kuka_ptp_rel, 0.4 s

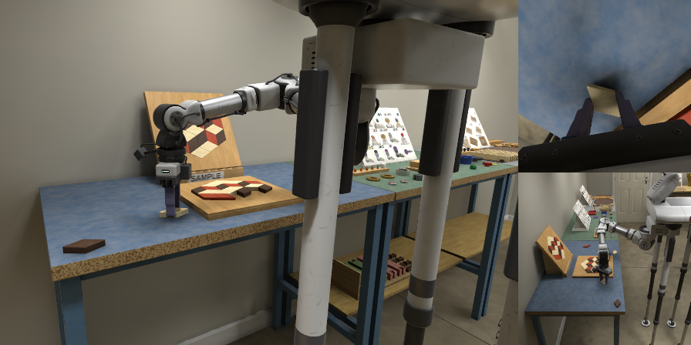R joints 28 105 -94 126 -80 78 40, 562 221 25, 0 0 -100, 83 -56 0, 37. Torso joints 626. Base. Camera -232 492 300, 81 -54 -21, -55 -84 2

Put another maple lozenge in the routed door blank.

PTP_REL {A1 9.36, A2 2.77, A3 7.74, A4 2.52, A5 6.23, A6 3.69, A7 -6.58}
GRIP(27.3)
